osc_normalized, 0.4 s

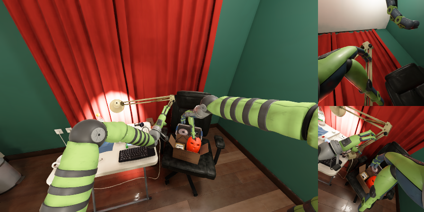R 499 -294 341, 0 0 -100, 100 0 0, 118, tips 15 -28 141, 23 110 144, 6 110 144. L 710 -226 299, 77 -55 -31, -25 18 -95, 118, tips 15 28 141, 23 -110 144, 6 -110 143. Camera 60 -20 779, 85 -18 -50, -21 -98 0

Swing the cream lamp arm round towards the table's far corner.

[0.000, 0.000, 0.000, 0.000, 0.000, 0.000, -1.00, 0.000, 0.000, 0.000, 0.000, 0.000, 0.000, 0.000, 0.000, 0.000, 0.223, -0.077, -0.006, -0.001, 0.002, 0.073, -1.00, 0.000, 0.000, 0.000, 0.000, 0.000, 0.000, 0.000, 0.000, 0.000]
